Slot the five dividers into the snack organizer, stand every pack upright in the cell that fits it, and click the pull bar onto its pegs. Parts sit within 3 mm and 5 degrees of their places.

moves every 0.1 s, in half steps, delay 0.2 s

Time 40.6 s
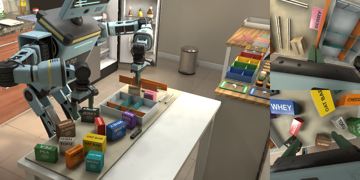C526 R447683555500600500453500412110e371631541 L510691655500600501453501412003e521621730

L468530397e477516396
L469528403
L475522423
L482516446
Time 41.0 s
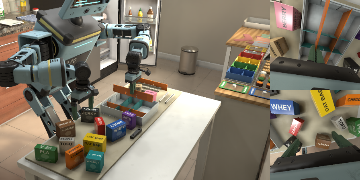C526 R447683555500600500453500412110e371630541 L504697633500600501453501412003e517625707

L493508474
hold
L502500501
hold
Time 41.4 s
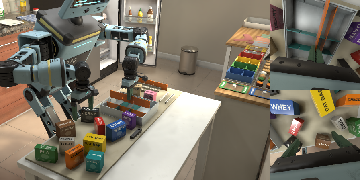C526 R447683555500600500453500412110e371631541 L501699626501600500453500412003e514627699

hold
L500502500
L500504500
L499508497
L499512497
L500512500
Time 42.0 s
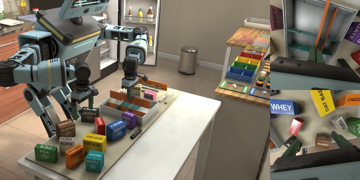C526 R447683555500600500453500412110e371630541 L501700626500600500453500412003e514627700

L502510501
L502508501
hold
L502502501
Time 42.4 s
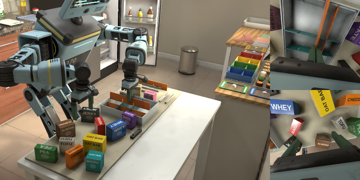C526 R447683555500600500453500412110e371630541 L501702625500600500453500412003e514629699

L501500503
L501500503
L503500502
hold
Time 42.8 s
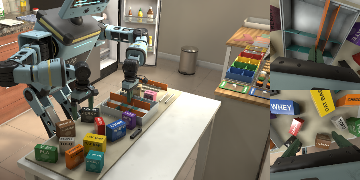C526 R447683555500600500453500412110e371630541 L501703626500600500453500412003e514629699

hold
L500502500
hold
L500504500
L500506500
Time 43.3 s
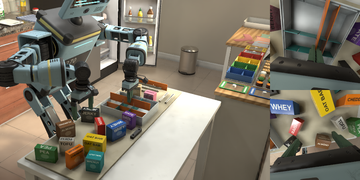C526 R447683555500600500453500412110e371631541 L501703626500600500453500412003e514629699

hold
hold
L500500500
hold
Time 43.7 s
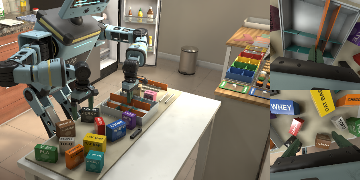C526 R447683555500600500453500412110e371631541 L501704626500600500453500412003e514630699

L500502500
L500508500
L497516501
L497524501
L500528500
L500526500
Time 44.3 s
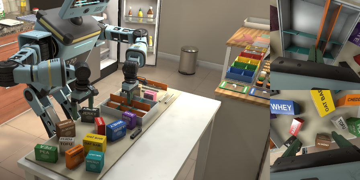C526 R447683555500600500453500412110e371630541 L501706626501600500453500412003e514631699

L500524500
L500520500
L500516500
L500510500
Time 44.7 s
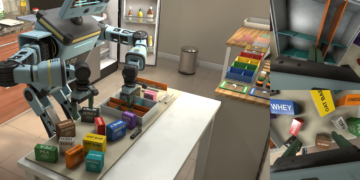C526 R447683555500600500453500412110e371630541 L501711626501600500453500412003e514634698

L500506500
L500504500
hold
hold
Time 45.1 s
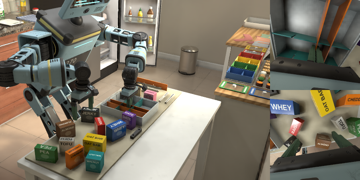C526 R447683555500600500453500412110e371630541 L501714626501600500453500412003e513636698

L500500500
hold
hold
hold
L500500500500500500516
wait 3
L500490500
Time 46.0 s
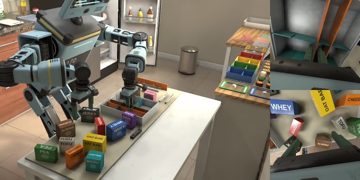C526 R447683555500600500453500412110e371631541 L501714626500600500453500412019e513636698

L500466500
L500438500
L502416504
L508418521
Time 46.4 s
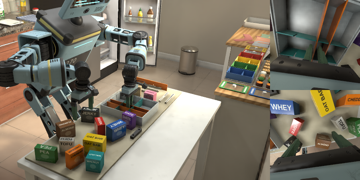C526 R447683555500600500453500412110e371630541 L501706626501600500453500412019e514632699

L523446561
L537476596
L542492614e531486613
L542498618e523490618
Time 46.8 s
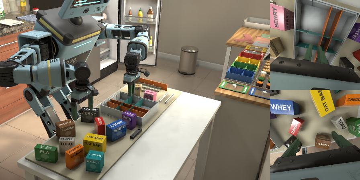C526 R447683554500600500453500412110e371631541 L506694637501600500453500412019e519624712

L543500616e514492622
L543504616e505498621
L544504615e496500620
L541512615e487504615
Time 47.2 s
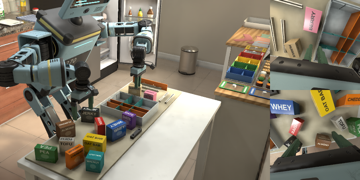C526 R447683555500600500453500412110e371631541 L514693660501600499453500412019e522623732

L544514615
L545522613
L544526615
L541524613500500500500
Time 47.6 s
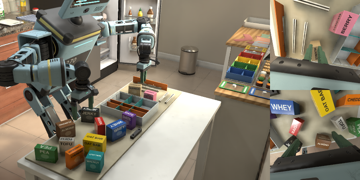C526 R447683555500600500453500412110e371630542 L523696685500600500453500412019e519624757

L542522611
L538520602
L529516577e468506548
L520512548
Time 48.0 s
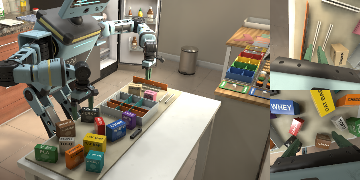C526 R447683555500600500453500412110e371630542 L532702712500600499453499412019e508629783

L509504520
L501502506
L500500500
hold
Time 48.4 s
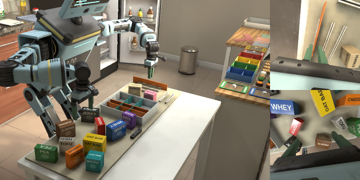C526 R447683555500600500453500412110e371630541 L535703718500600500453500412019e505629787

L500506500
L498524499
L497538501
L500544500
L500538500
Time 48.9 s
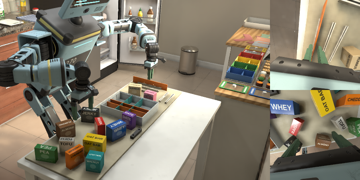C526 R447683555500600500453500412110e371630542 L535708718500600500453500412019e505631786

L500528500
L500516500500500500482
L500508500
hold
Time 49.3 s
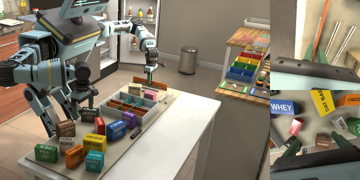C526 R447683555500600500453500412110e371630541 L535714718500600500453500412014e506633785

hold
L500490500
L501466498
L497442486
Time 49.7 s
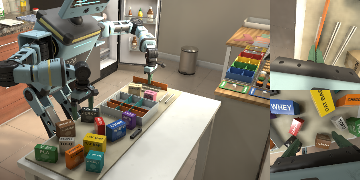C526 R447683555500600500453500412110e371630541 L535714718500600500453500412003e506633785

L487426461e511472486
L478418437e523466463
L472416424e530462453
L470426415
